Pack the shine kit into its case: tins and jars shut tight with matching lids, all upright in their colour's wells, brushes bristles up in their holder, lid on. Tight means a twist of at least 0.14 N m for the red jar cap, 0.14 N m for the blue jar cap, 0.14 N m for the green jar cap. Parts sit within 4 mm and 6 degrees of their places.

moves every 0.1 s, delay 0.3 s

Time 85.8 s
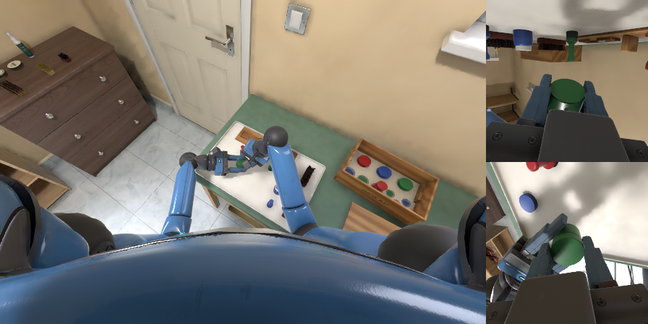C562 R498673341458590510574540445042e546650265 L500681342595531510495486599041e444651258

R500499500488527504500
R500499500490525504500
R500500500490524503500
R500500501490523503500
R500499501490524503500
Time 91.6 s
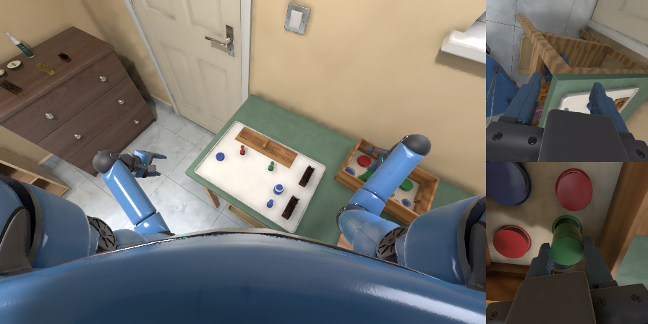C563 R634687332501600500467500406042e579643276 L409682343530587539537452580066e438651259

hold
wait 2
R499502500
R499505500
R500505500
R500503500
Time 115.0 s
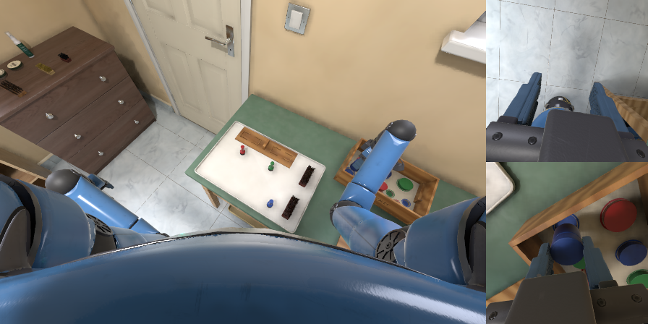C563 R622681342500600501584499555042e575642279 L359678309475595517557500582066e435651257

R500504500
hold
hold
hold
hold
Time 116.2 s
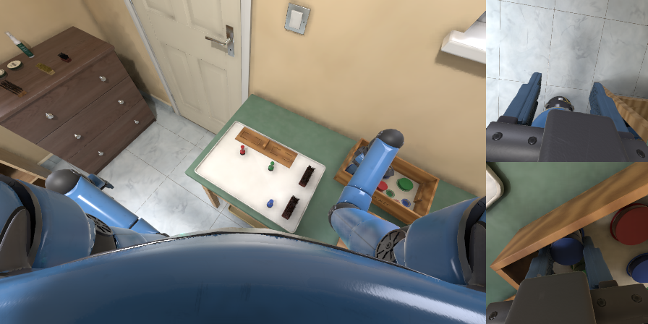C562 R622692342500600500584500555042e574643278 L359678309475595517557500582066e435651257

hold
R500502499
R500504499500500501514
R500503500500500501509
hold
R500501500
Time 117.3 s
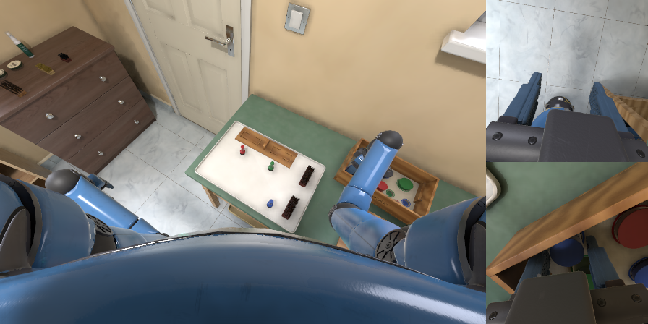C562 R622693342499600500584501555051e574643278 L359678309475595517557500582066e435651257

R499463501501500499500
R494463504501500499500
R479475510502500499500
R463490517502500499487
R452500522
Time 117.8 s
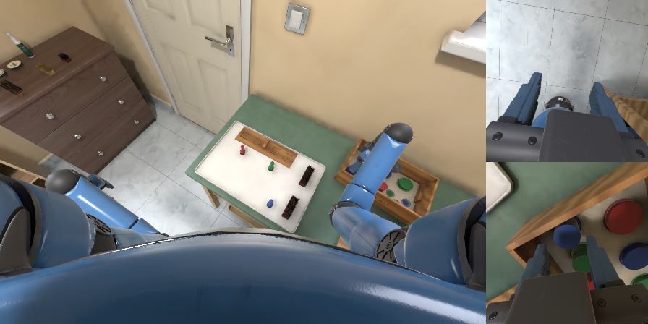C562 R621680342501600501584499555051e575643279 L359678309475595517557500582066e435651257

R446504524
R444505523499500501500
R444504521499500502500
R445504518499500502500
R445505516498499501500
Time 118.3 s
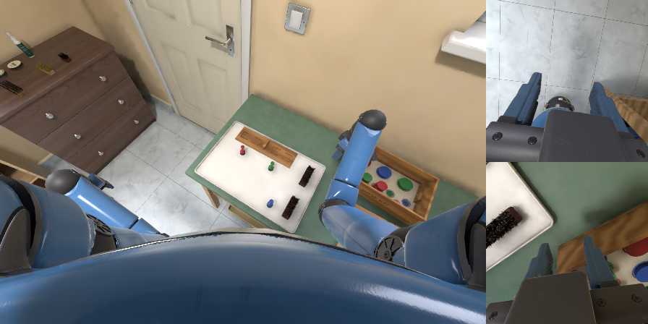C562 R598677352502600503584497555038e568644281 L359678309475595517557500582066e435651257

R445505515
R445504514500500501500
R443504513
R441504511
R441503509
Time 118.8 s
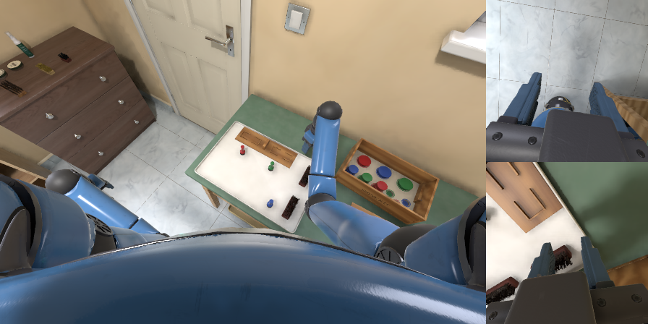C562 R567680362501600500583499555038e558643286 L359678309475595517557500582066e435651257

R442503507
R443503507
R443504507
R442504505500499501500
R443504503
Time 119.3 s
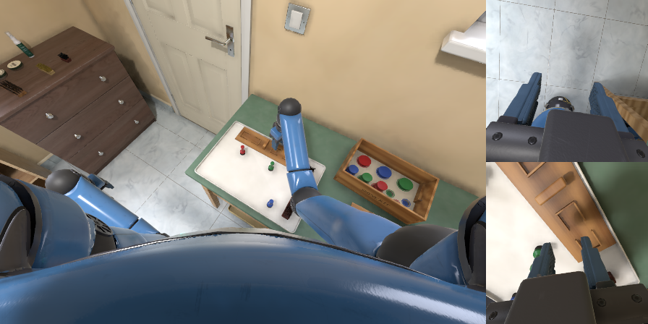C562 R535682367500600500583500555038e547641290 L359678309475595517557500582066e435651257

R448503500
R456502499
R469501499
R482500500
R492499500
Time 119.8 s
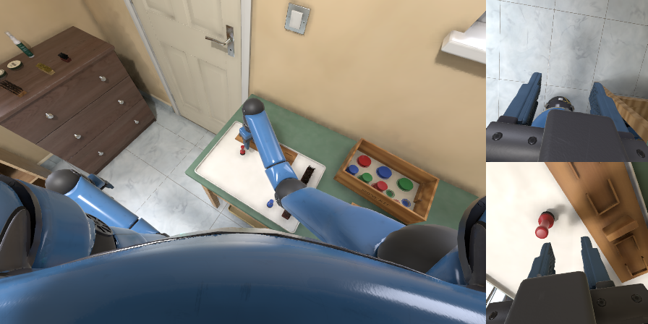C562 R504684369500600500583500556038e534636295 L359678309475595517557500582066e435651257

hold
hold
hold
R500500500
R500507501
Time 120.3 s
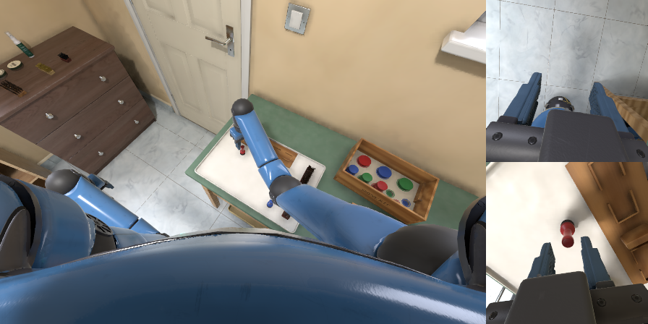C562 R497684369500600500583500556038e529634297 L359678309475595517557500582066e435651257

R501518501
R502527500
R501532500
R501528500
R500519501
R499510501
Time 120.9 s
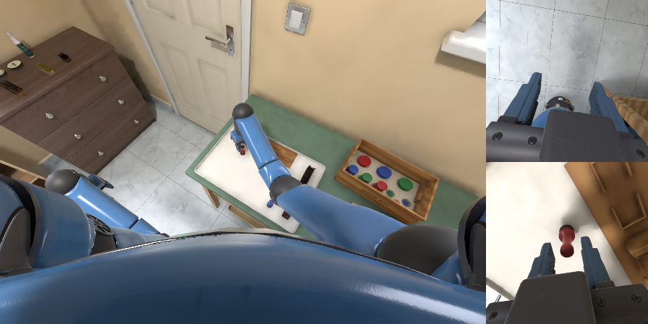C562 R497692369500600500583500556038e530634296 L359678309475595517557500582066e435651257

R499503500
hold
R500500500500500500463
hold
hold
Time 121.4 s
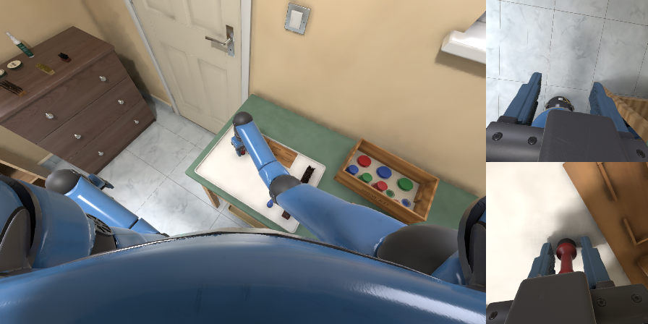C562 R497701370500600500583500556038e530634297 L359678309475595517557500582066e435651257

hold
hold
hold
hold
hold
R507486499
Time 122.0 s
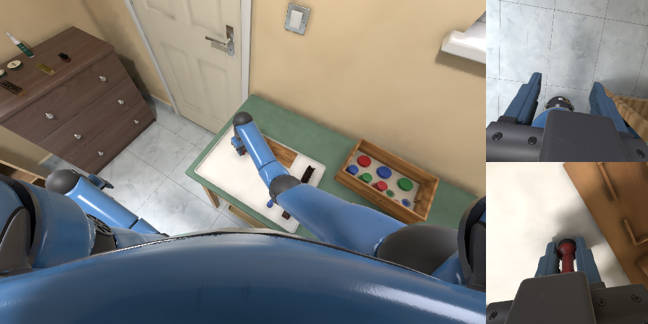C562 R497701370500600500583500556025e530634297 L359678309475595517557500582066e435651257

R516472499501501500500
R531467498500502500500
R545467497499503499500
R554471496499503499500
R558477495500503500500
R560486494500504500500
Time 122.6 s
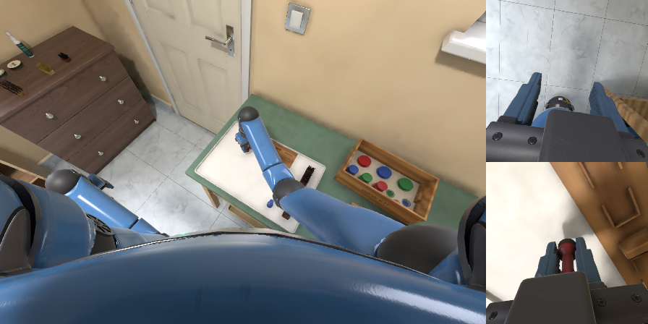C562 R505691369499600501584500555024e534637294 L359678309475595517557500582066e435651257

R560493491499504499500
R561495489499504499500
R563495489500504499500
R563496488501503499500
R561497486502503499500
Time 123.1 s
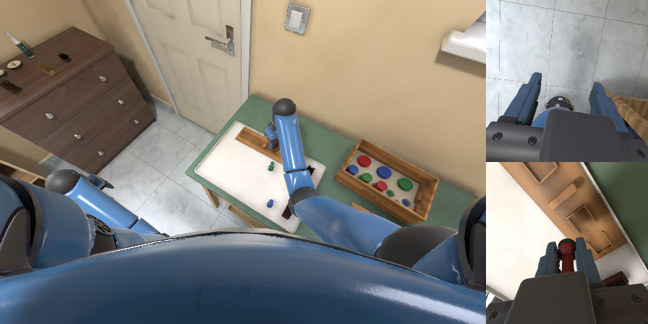C562 R536681366499600500587500549024e546641289 L359678309475595517557500582066e435651257

R560496484503504499500
R560495482503504499500
R560494480503504498500
R559495478502504498500
R558496477501504498500
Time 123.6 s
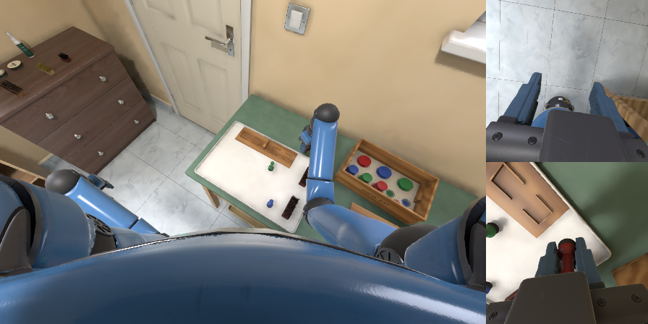C562 R570678359500600504590498543024e557645282 L359678309475595517557500582066e435651257

R556498475500504498500
R556499473499504498500
R557499470499504499500
R557498468499503499500
R557498467498503499500
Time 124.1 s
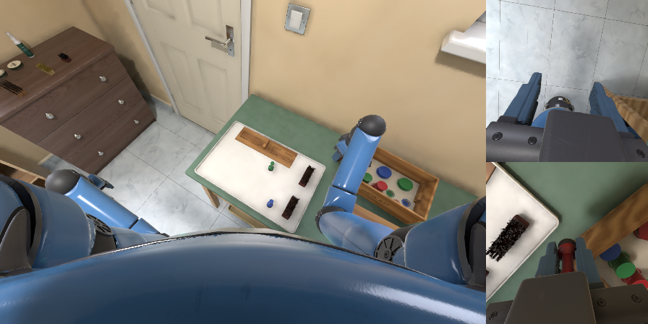C562 R602676347503600507593495536024e566646276 L359678309475595517557500582066e435651257

R555499466497504500500
R551499465497504501500
R550498463498504501500
R548498462498504501500
R544499464498504502500
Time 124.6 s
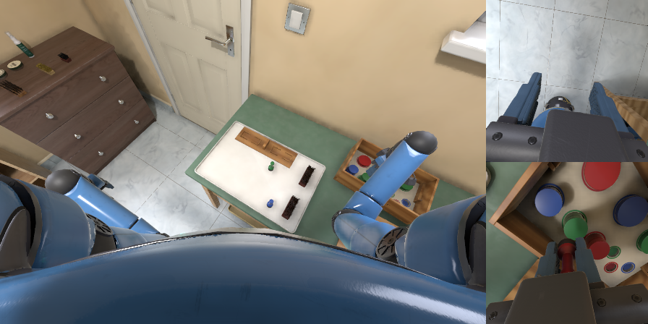C562 R633676329503600504595496530024e577644273 L359678309475595517557500582066e435651257

R539500469498503501500
R529501477499502500500
R517501485
R507500493 L499500500
hold
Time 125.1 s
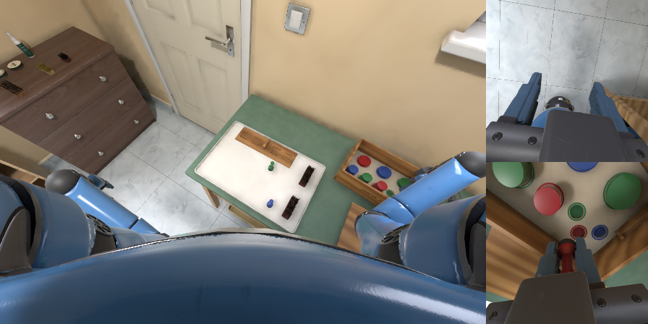C562 R658675309500600501597500523024e591639271 L359678309475595517557500582066e435651257

R500499500500501500500
hold
R500500500
R500502500
R500511500
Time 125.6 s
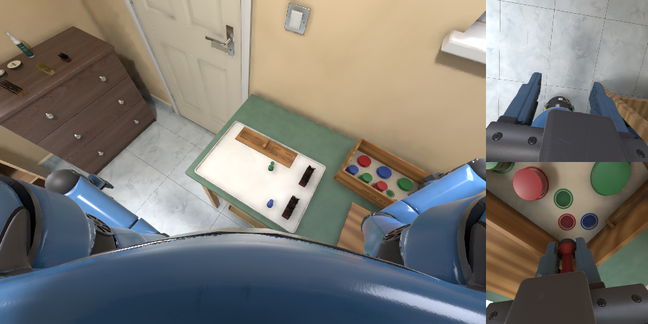C562 R662675305500600500598500521024e594638270 L359678309475595517557500582066e435651257

R500521499
R500529499
R500532499
R499530499
R499526499
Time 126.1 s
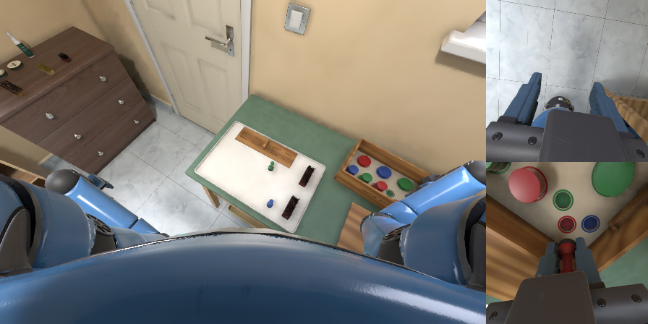C562 R663680305500600500598500521024e593639269 L359678309475595517557500582066e435651257

R500518500
R500510500
R500504500
R499501500
hold
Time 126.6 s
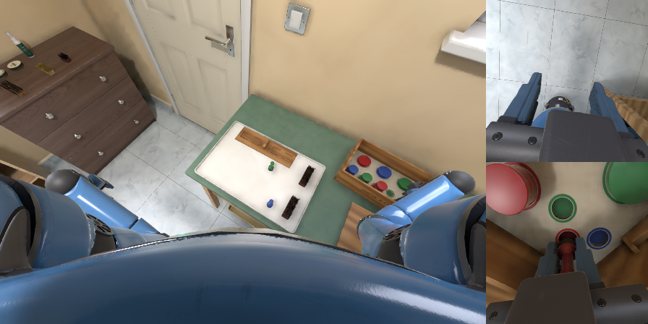C562 R662696305500600500598500521024e591640268 L359678309475595517557500582066e435651257

hold
R500502500
R501505500
R501505500
R501503500
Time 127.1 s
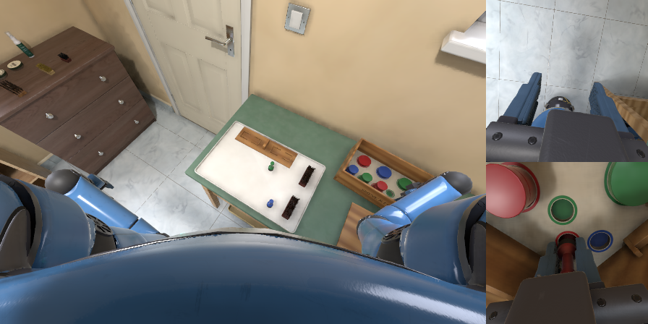C562 R662697305500600500598500521024e591640268 L359678309475595517557500582066e435651257

hold
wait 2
R500503500
R500505500499500500514
R500504500499500499510
hold
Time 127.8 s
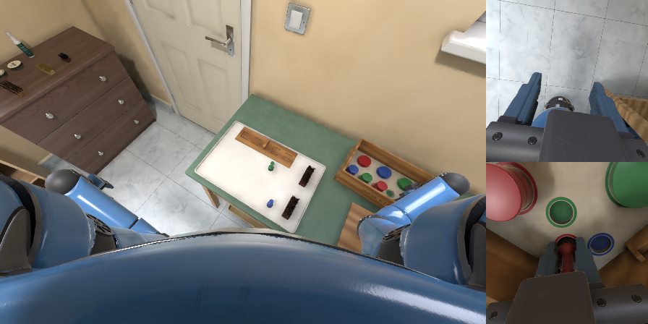C562 R663699305500600500598500521024e592640268 L359678309475595517557500582066e435651257

hold
R500498499
R500485499
R499469500
R495457503
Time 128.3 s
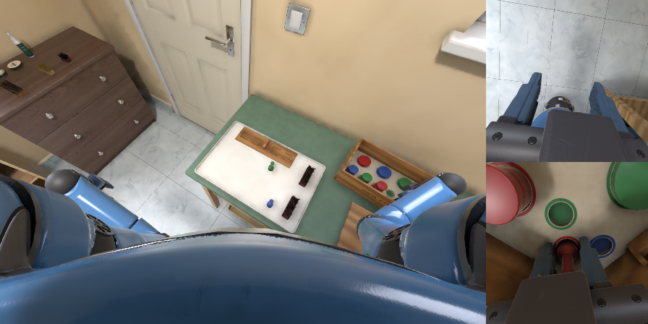C562 R663700305501600500598499521034e591640268 L359678309475595517557500582066e435651257

R488454508500500501503
R473466518
R459482528
R451495533501500499500
R448500534502500498500
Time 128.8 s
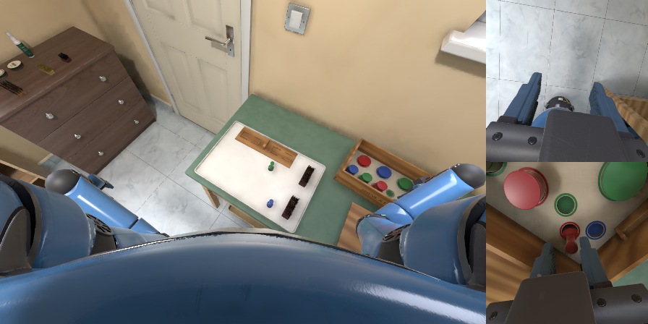C562 R660683306501600500598499521034e591640269 L359678309475595517557500582066e435651258

R445500532502500499500
R443498530503500499500
R442498528503500499500
R442499527503500499500
R441500525503500500500
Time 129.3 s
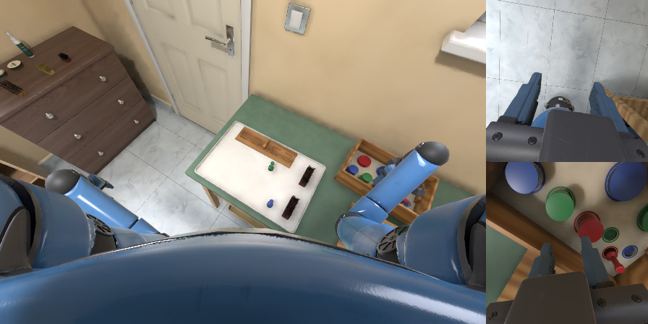C563 R634678323503600502598497521037e577645271 L359678309475595517557500582066e435651257

R440501522503500501500
R439501519
R439501518501500502500
R438502516500500503500
R438504514
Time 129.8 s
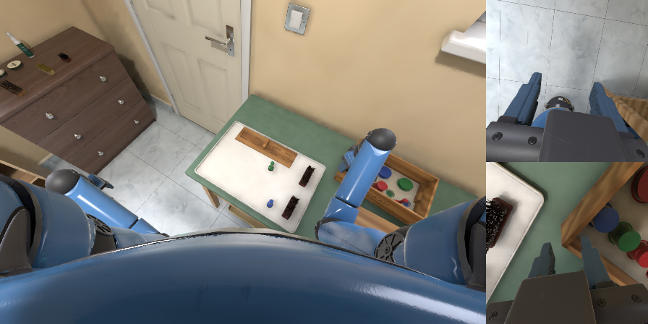C562 R602678337505600507598494521037e563649268 L359678309475595517557500582066e435651257

R438507512499500502500
R438509509498500503500
R438509507497500503500
R439508505497500502500
R444507503497500501500
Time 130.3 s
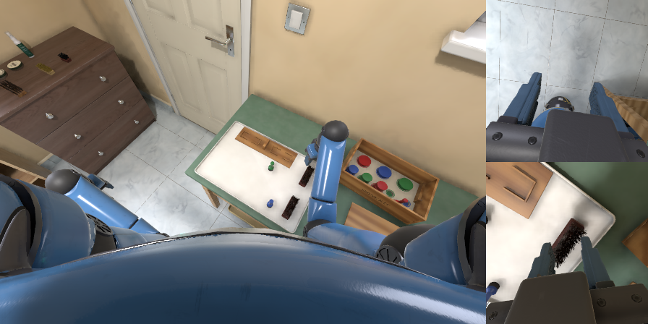C562 R568679345503600506598496521037e555649268 L359678309475595517557500582066e435651257

R450506501497500501500
R464504501
R478502501
R489500501
hold
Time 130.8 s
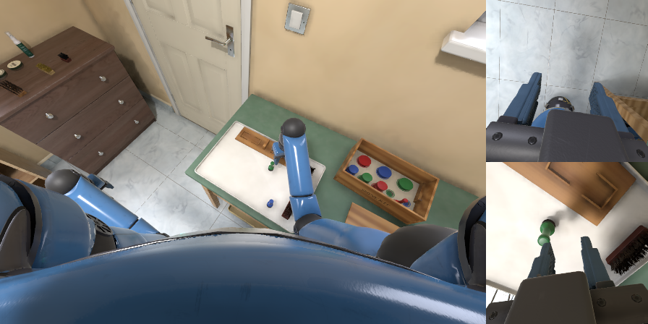C562 R537684348501600500598499521037e548648272 L359678309475595517557500582066e435651257

hold
R500500500499500500500
hold
R500500500
R500502499
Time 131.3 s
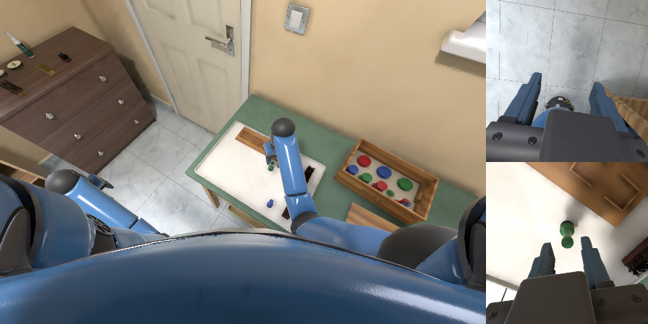C562 R530684348500600500598500521037e546648273 L359678309475595517557500582066e435651257

R501512500
R501523501
R501530501
R501531501501500500500
R501524500
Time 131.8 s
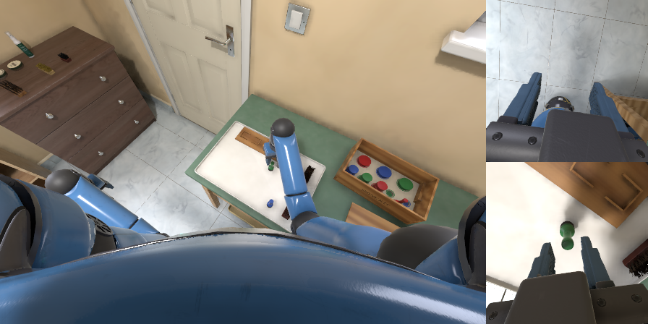C562 R531686348500600499598500520037e546648273 L359678309475595517557500582066e435651257

R500515500
R500507500
hold
hold
R500500500500500500463
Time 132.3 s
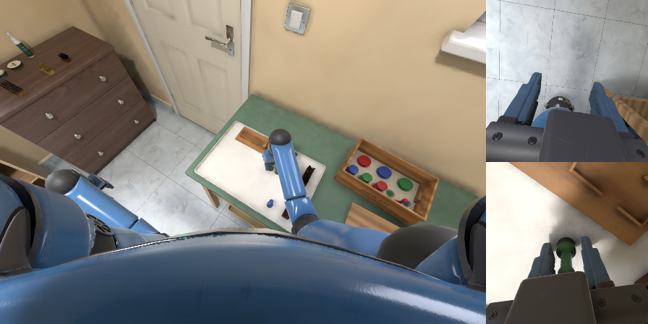C562 R531700348500600500598500521037e547649270 L359678309475595517557500582066e435651257

hold
hold
hold
hold
hold
hold
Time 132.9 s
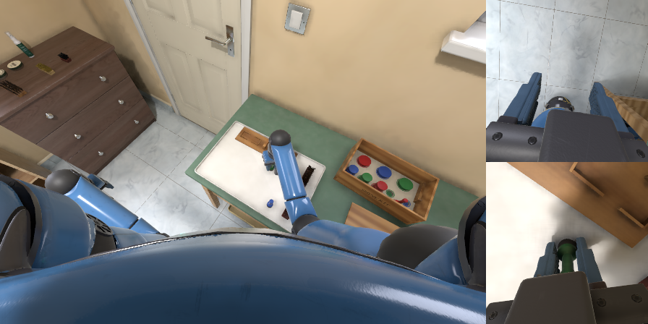C562 R531701348500600500598500521025e547649270 L359678309475595517557500582066e435651257

hold
R506488500
R515476501500499500500
R532475501500496500500
R548478500500494500500
R555480499500493500500
R556480498500493499500
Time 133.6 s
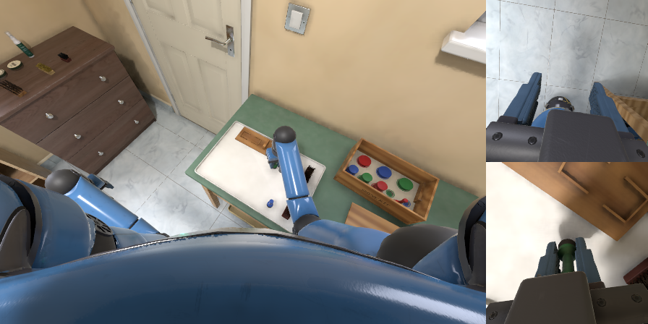C562 R536694349500600500598500522024e548649271 L359678309475595517557500582066e435651257

R557479496502494499500
R558479494504494498500
R559481493505493497500
R559483492505493496500
R560486491503493496500
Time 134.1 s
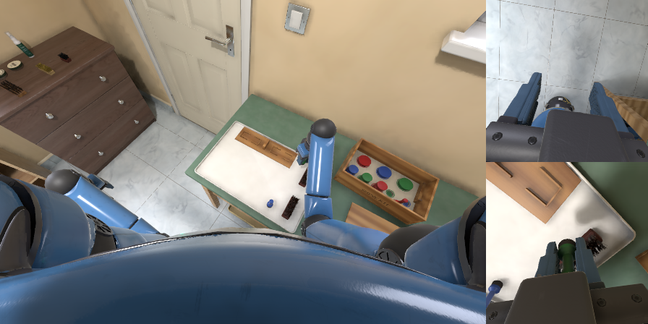C563 R566683347500600503594499534024e554649271 L359678309475595517557500582066e435651257

R561489490502493496500
R560494488500494497500
R558499486498494498500
R558501484496493499500
R558502482496493500500
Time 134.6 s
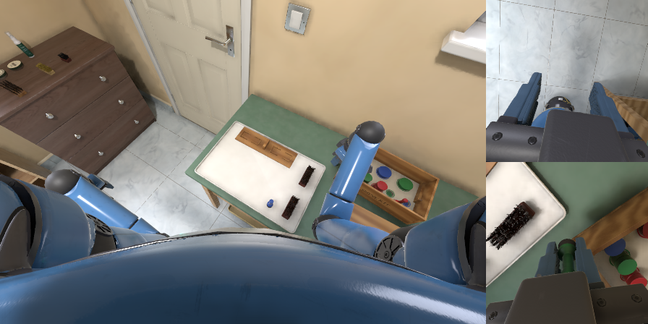C562 R599675342504599510588492546024e562648271 L359678309475595517557500582066e435651257

R558502479496493500500
R558501476496494501500
R556500473497494502500
R554500471497493502500
R549500473498494500500
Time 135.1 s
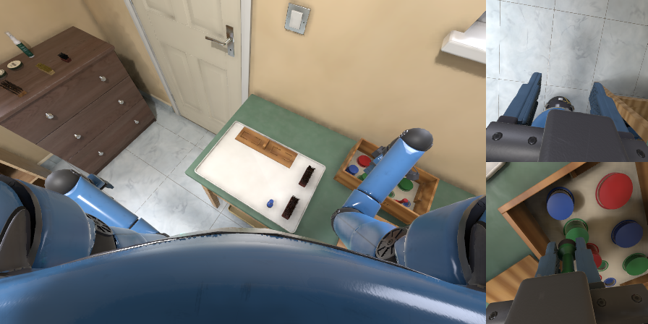C562 R631676332503600504582496557024e576644275 L359678309475595517557500582066e435651257

R542500477499495499500
R530500483499496499500
R518499490500498500500
R507499495500499500500
R502499499
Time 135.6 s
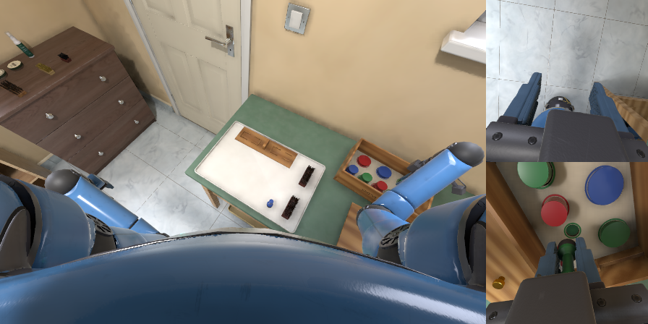C562 R657676318500600500575500566024e591638275 L359678309475595517557500582066e435651257

hold
hold
R500511500
R500523500
R500530500
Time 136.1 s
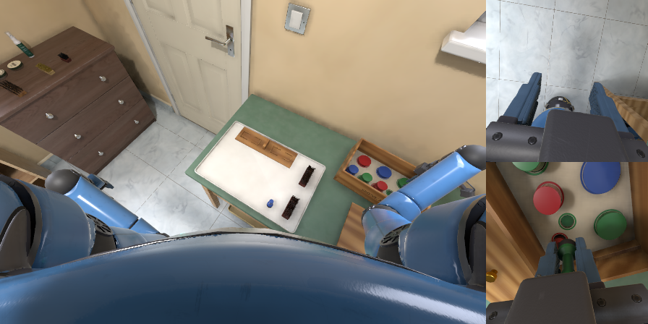C562 R660676316500600500574500567024e595636275 L359678309475595517557500582066e435651257

R500532501
R499531501
R499526500
R500517500
R500509500
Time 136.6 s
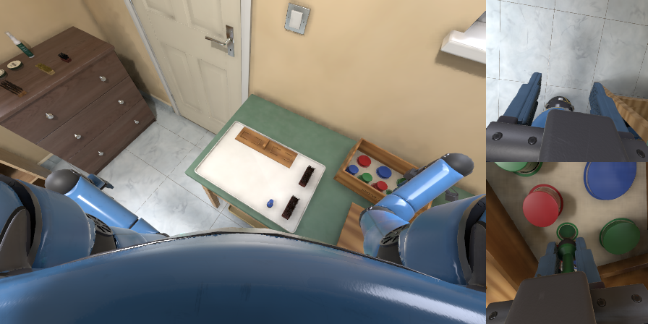C562 R660690316500600500574501567024e593637274 L359678309475595517557500582066e435651257

R500503500
hold
hold
R500502500
R500505500
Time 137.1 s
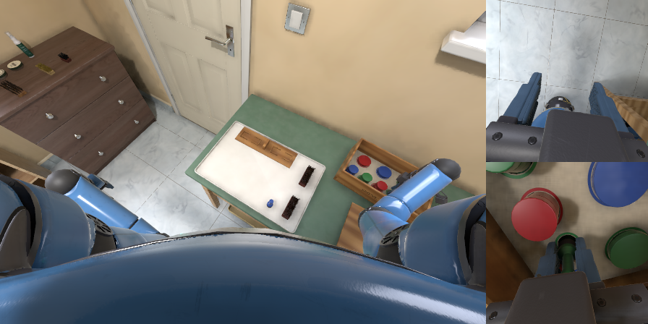C562 R660697316500600500574500567024e593638274 L359678309475595517557500582066e435651257

R500504501
R500503501
hold
hold
hold
R500503499
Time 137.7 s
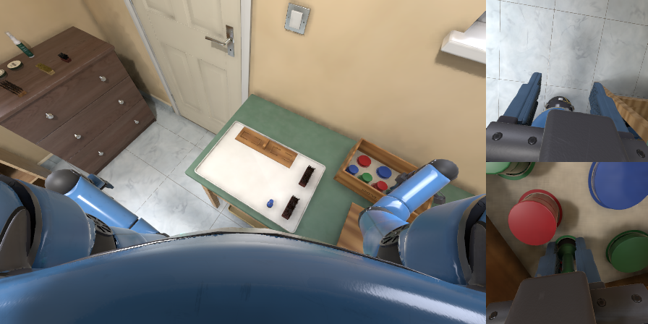C562 R660699316500600500574500567024e593637274 L359678309475595517557500582066e435651257

R500505499500500500515
R500504500500500500510
hold
hold
hold
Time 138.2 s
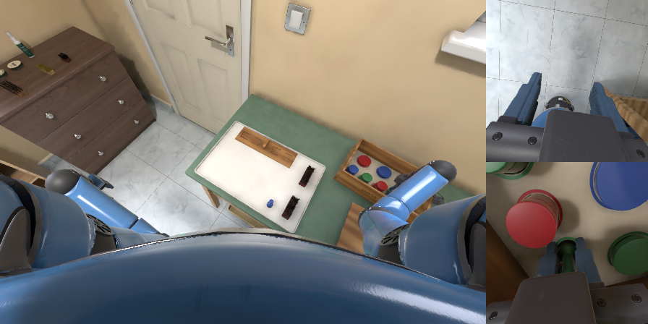C562 R660700316500600500574500567024e593637274 L359678309475595517557500582066e435651257

hold
R500498500
R501485499
R500470500
R495459501
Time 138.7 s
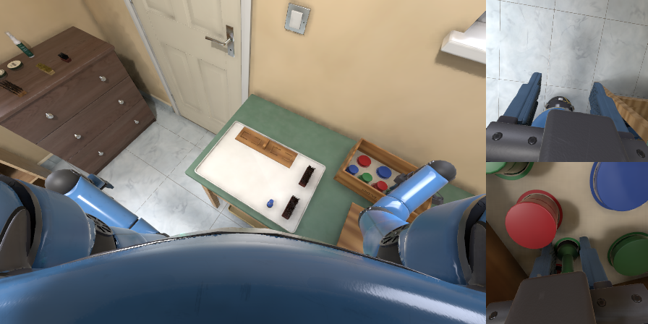C562 R660700316500600500574500567034e593637274 L359678309475595517557500582066e435651257

R486455503500500500503
R469466507
R453481511500499500500
R443492514501499499500
R440497515502500498500
